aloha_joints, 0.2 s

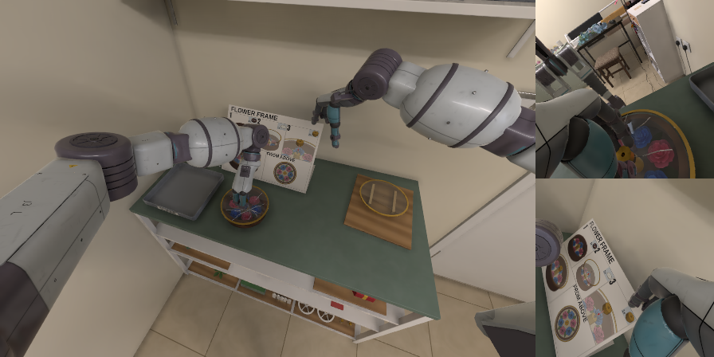R joints 74 62 -61 111 60 -68 36, 694 -297 313, 0 0 -100, 98 19 0, 83, tips 21 -14 152, 22 125 154, 8 54 93. L joints 86 11 -102 65 104 -101 -145, 635 0 66, 1 0 -100, 94 -34 1, 18, tips 22 -40 152, 34 -78 154, 9 -79 154. Torso joints 553. Base. Head -9 48. Camera 127 -13 732, 67 -11 -74, -16 -99 0
[1.498, 0.189, -1.780, 1.129, 1.813, -1.762, -2.527, 0.15, 0.022, -0.040, 0.152, 0.034, -0.078, 0.154, 0.009, -0.079, 0.154, 1.294, 1.089, -1.065, 1.935, 1.039, -1.194, 0.626, 0.70, 0.021, -0.014, 0.152, 0.022, 0.125, 0.154, 0.008, 0.054, 0.093, 0.553, 0.000, 0.000, 0.000, -0.158, 0.830]

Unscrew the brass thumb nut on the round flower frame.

[1.462, 0.257, -1.707, 1.131, 1.917, -1.650, -2.217, 0.03, 0.023, -0.052, 0.149, 0.033, -0.072, 0.153, 0.009, -0.073, 0.152, 1.293, 1.088, -1.066, 1.936, 1.037, -1.195, 0.628, 0.70, 0.021, -0.014, 0.152, 0.022, 0.130, 0.153, 0.008, 0.054, 0.093, 0.554, 0.000, 0.000, 0.000, -0.158, 0.830]
